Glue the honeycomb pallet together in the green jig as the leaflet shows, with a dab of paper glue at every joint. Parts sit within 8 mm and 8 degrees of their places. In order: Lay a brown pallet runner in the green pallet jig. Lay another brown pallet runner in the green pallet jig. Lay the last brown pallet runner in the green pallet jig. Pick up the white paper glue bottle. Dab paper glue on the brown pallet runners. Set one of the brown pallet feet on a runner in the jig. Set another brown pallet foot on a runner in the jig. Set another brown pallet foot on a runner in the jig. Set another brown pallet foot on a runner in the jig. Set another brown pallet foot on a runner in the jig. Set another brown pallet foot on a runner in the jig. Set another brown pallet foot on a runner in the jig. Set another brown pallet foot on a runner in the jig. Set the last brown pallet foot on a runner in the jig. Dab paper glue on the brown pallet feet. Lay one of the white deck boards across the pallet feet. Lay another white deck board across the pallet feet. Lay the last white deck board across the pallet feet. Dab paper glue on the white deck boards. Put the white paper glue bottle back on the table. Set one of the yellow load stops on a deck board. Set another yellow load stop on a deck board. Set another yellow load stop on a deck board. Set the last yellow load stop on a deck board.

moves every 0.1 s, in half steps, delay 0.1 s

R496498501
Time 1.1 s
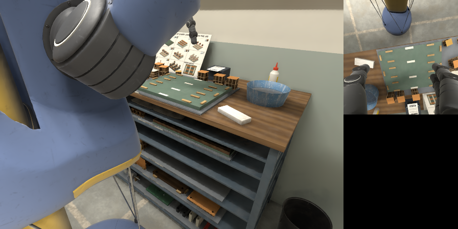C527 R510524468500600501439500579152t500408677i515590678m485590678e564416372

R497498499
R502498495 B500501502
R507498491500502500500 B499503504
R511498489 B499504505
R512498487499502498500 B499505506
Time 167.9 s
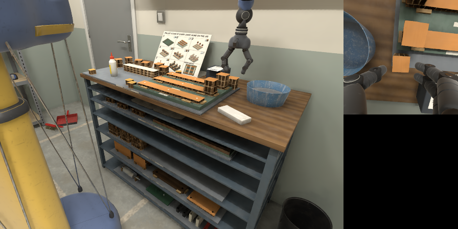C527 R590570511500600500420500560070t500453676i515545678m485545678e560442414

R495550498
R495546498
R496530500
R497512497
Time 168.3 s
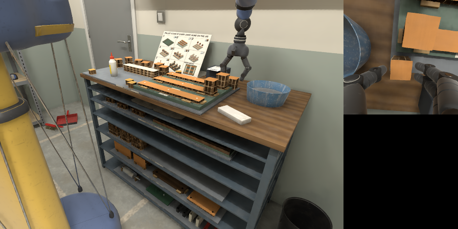C527 R590580511500600500420500560070t500453676i515545678m485545678e560445417

R497500497
hold
Rt500504500i500496500m500496500
Rt500512500i500489500m500489500
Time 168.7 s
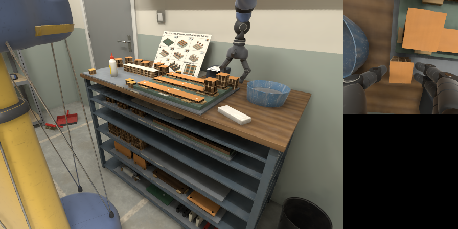C527 R590582510500600500420500560070t500453676i515545678m485545678e560445417

R497498499t500508500i500494500m500494500
Rt500502500i500498500m500498500
Rt500499500i500496500m500496500
Rt500513497i500490498m500490498
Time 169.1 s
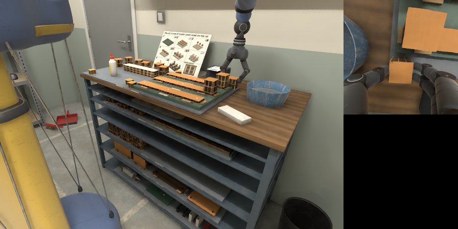C527 R590582511500600500420500560056t500461676i515539678m485539678e560445417

Rt500526493i500481496m500481496
Rt500533489i500476493m500476494
Rt500529491i500478494m500478495
Rt500526492m500479495
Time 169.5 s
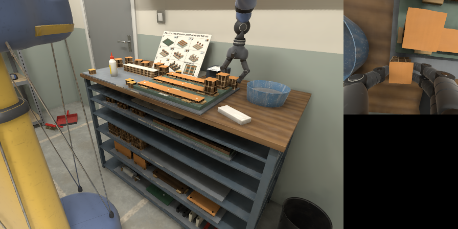C527 R590582511500600500420500560050t500464676i515536678m485536677e560445417

Rt500523493i500480495m500481495
Rt500521494i500482496m500482496
Rt500520494i500483496m500484496
R497492499t500519496i500484497m500485497
R497474499t500518496i500485497
R497450497
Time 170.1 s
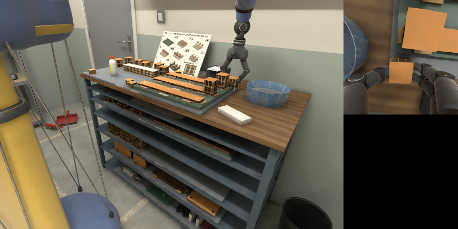C527 R590582511500600500420500560050t500464676i515536678m485536678e560445417

R497414497t500518495m500486497e502478484
R491384495t500517496i500486497m500487497e500472474
R481370484i500487497e499474460
R464378465t500516496e497482445
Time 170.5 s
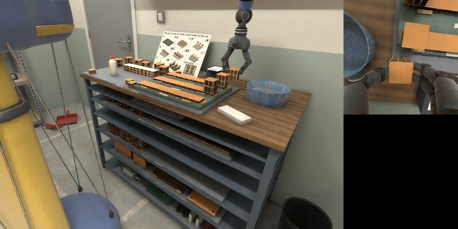C527 R589567510500600501420500560050t500463676i515536678m485536678e560441411

R442404441
R421436422498502501500
R410474409
R406498404
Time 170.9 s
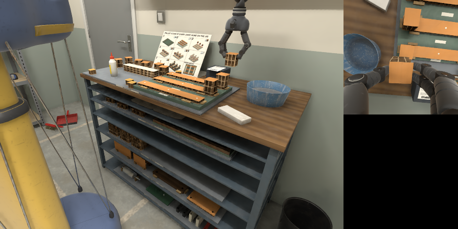C527 R579547499501600501420500560051t500463676i515536678m485536678e559439394

R404514405497502503500
R403518403m500488497
R403520403499502503500e470518409
R402522401e465522406
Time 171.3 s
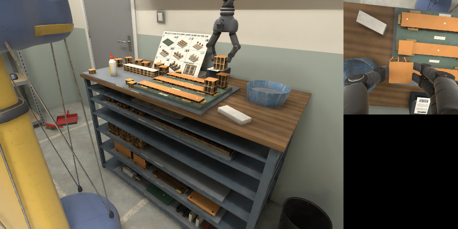C527 R560549480501600500421501561051t500463676i515536678m485536678e554442374

R402526401499502503500e463518407
R407532408e463510418
R415552416499502503500e466508432
R431564435e474502452
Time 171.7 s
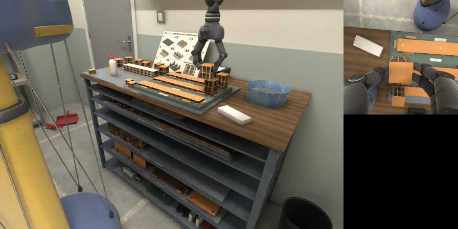C527 R541555459501600500422501562051t500463676i515536678m485536678e547445355

R458564459e489492477
R485548484e501480504
R497530497e504486505
R497512499
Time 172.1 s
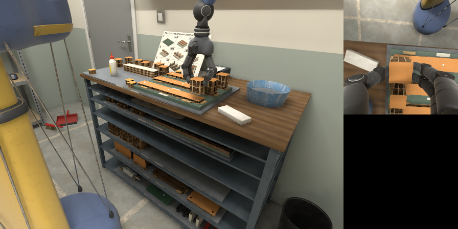C527 R532567450501600500422500563051t500463676i515536678m485536678e545443351

hold
hold
hold
hold
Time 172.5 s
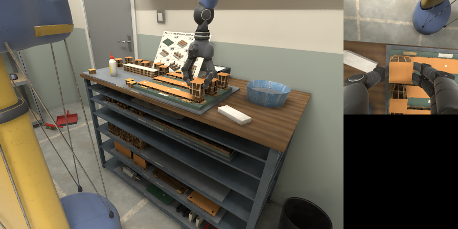C527 R532569450500600500422500563051t500463676i515536678m485536678e545443351

R497510499500502500500
R495522498
R495524498500502500500
R497516497
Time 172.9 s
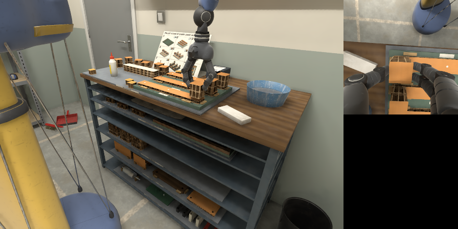C527 R532572450500600500423500563051t500463676i515536678m485536678e546443352

R497506497
R497500497
hold
hold
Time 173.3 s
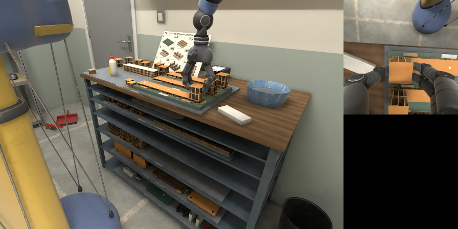C527 R532574450500600500423500564051t500463676i515536678m485536677e546443353

R497498499
hold
hold
hold
R497496499
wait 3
R497498499t500512497i500491498m500491498
Rt500503500i500497500m500497500
R497500497t500499500i500501500m500501500
Rt500498500i500502500m500502500
Rt500497500i500503500m500503500
Rt500496500i500504500m500504500
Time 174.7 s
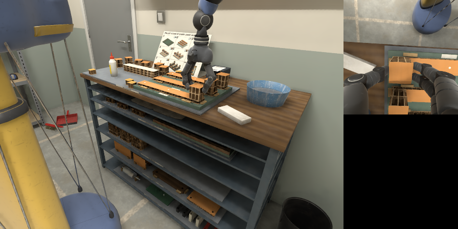C527 R532574450500600500423500564054t500461677i515538678m485538678e546443353

Rt500492500i500507500m500507500
Rt500494500
hold
hold
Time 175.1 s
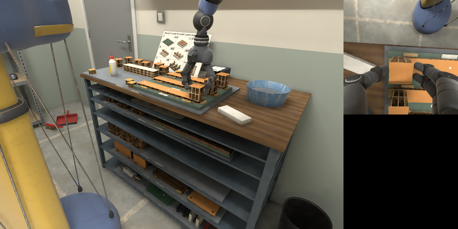C527 R532574450500600500423500564067t500454677i515544678m485544678e546443353

R497492499t500499500
R497474499
R495450504
R488424524500498500500
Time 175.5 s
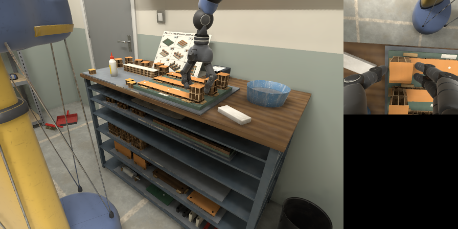C527 R532572450500600500423500564069t500453677i515545678m485545678e546443352

R478416552500494500500
R466436589499492498500
R460466615497490499500
R457492629498488501500
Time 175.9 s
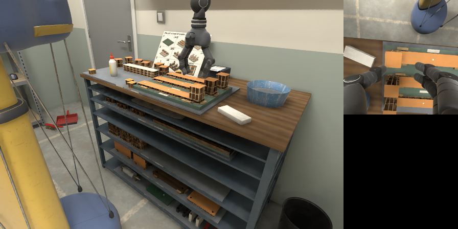C527 R528558460501600501421500561070t500453677i515545678m485545678e549442359

R455502630498488501500
R453506626500488500500
R452504622500488500500
R454504622502488499500e516502642
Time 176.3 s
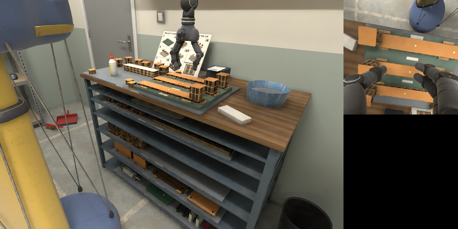C527 R519558487500600500416500554070t500453677i515545678m485545678e559442392

R455506624502488499500e508498643
R455506624502488499500e499498643
R454506622500488500500
R455506624500488500500
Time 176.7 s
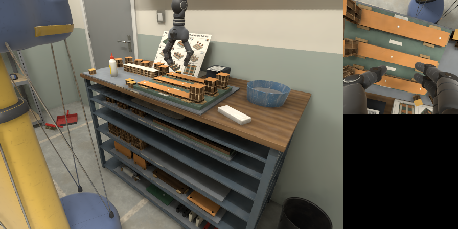C527 R510560512500600500412501547070t500453677i515545678m485545678e560442424

R456506621502488499500
R454506622502488499500
R454506622503488501500e465496624
R455508624502488499500e458490627
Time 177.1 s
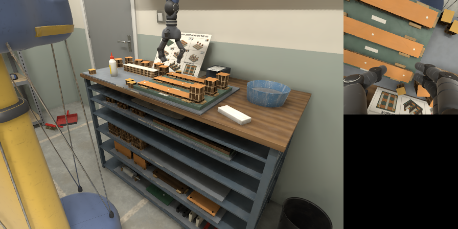C527 R501562539500600499408501539070t500453677i515545678m485545678e555444452

R455506624504488499500e453494620
R455508619502488499500e450508608
R460508611503490501500e452508595
R472522571502494499500
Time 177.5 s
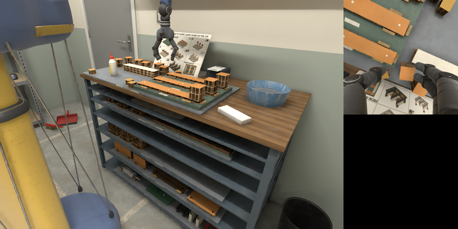C527 R492564565500600499405500531070t500453677i515545678m485545678e545442478

R487524531
R497520503504498499500
R501508497
hold
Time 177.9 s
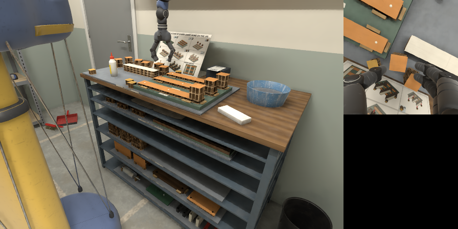C527 R488569575500600499404501528070t500453677i515545678m485545678e540445488

hold
R496500500500502500500
R500510494500506500500
R504522488500510500500
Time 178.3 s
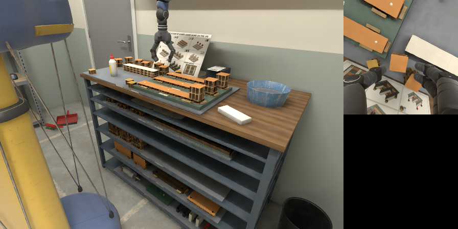C527 R488570575500600500404500528070t500453677i515545678m485545678e540445488

R509540484500512500500
R509550486500512500500
R504546490500508500500
R499530496
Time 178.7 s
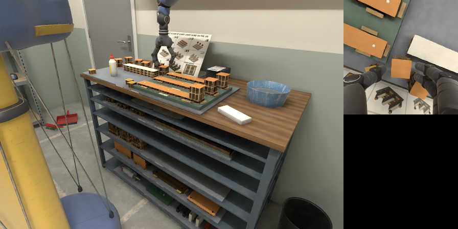C527 R490578572500600500407500536070t500453677i515545678m485545678e541450486

R496514500
hold
hold
Rt500504500i500496500m500496500
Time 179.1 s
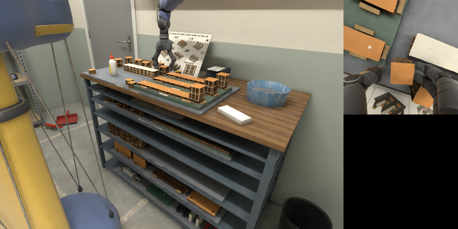C527 R490583572500600500407500537070t500453677i515545678m485545678e540453486

Rt500511500i500489500m500489500
Rt500508499i500494499m500494500
R497498499t500502500i500498500m500498500
Rt500502500i500498500m500499500
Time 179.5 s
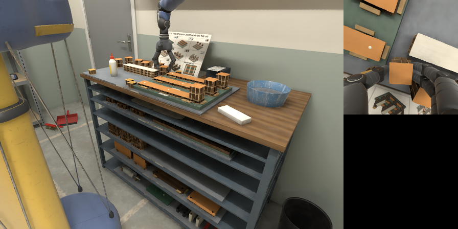C527 R490582572500600500407500537055t500461676i515538678m485538678e540453486

Rt500514497i500489498m500489498
Rt500527492i500479495m500479495
Rt500532489i500475493m500475493
Rt500528491i500478495m500478495
Rt500526492m500479495
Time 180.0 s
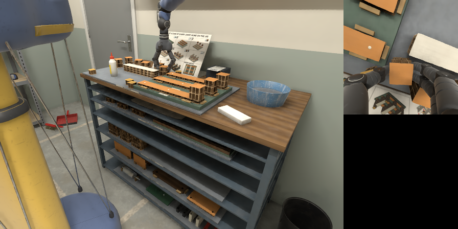C527 R490583572500600500407500537050t500464676i515536677m485536677e540453486

Rt500523493i500480495m500481495
Rt500522494i500482496m500482496
Rt500520494i500483496m500483496
R497494499t500519495i500484497m500484497
R497478499m500485497
R499454496e505478496
R506420489500502500500t500518496e514460481
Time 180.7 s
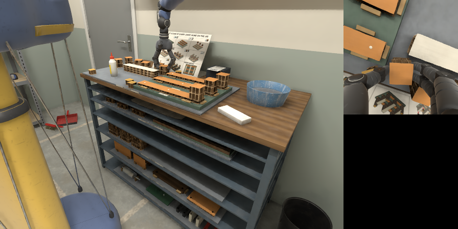C527 R490580572500600500407500537050t500464676i515536678m485537678e541452486

R516398476500504500500e523450465
R540404454500508500500i500485497e535454437
R561426432500512500500t500517495i500486497m500486497
R578460415498516501500i500487497m500487497
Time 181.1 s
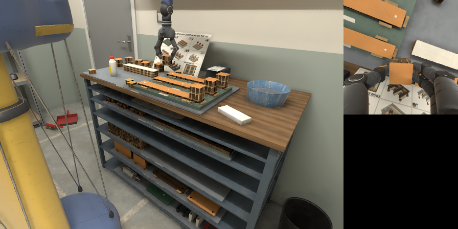C527 R497562566500600501409500540050t500463676i515536678m485536678e546442478

R584484408498518501500t500516496
R583502407498518501500e536502391
R586508408497516499500e530502391
R582510409497516499500e524502398
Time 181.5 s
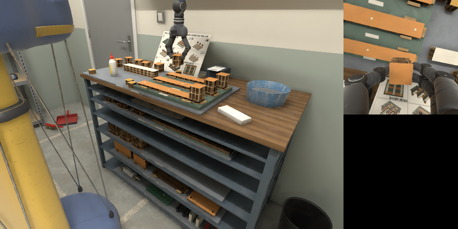C527 R514559547500600501414499551050t500463676i515536678m485536678e555441455

R583512407498518501500e521508390
R582512409500516500500e516508390
R574522417499514498500e511512408
R548530447499510498500e505508448
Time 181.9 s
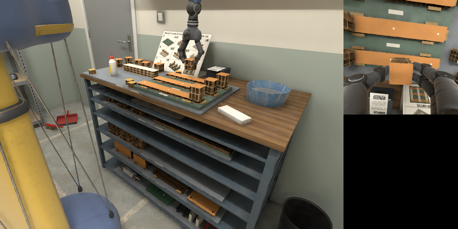C527 R532563528500600500421500561050t500463676i515536678m485536678e559442432

R518532480
R500522500
R496510501
hold
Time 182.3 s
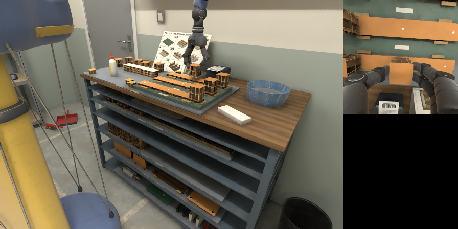C527 R537569524500600500423500563050t500463676i515536678m485536678e560443426

hold
hold
hold
R497510499500502500500
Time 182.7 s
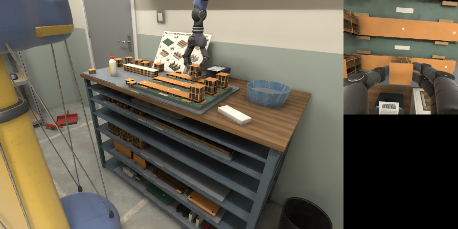C527 R537569524500600500423500563050t500463676i515536678m485536678e560443426

R497522499
R497522497
R497514499
R497506499
